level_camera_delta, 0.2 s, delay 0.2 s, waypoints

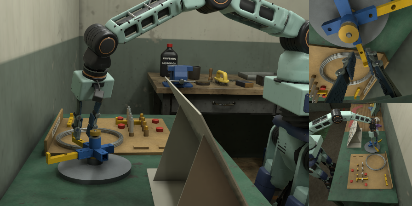R -191 304 1012, -21 93 29, -82 0 -57, 28. Base. Camera 1249, 1 21 98, 100 -4 0

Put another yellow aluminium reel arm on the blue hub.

R501467518496510499509 B500500500
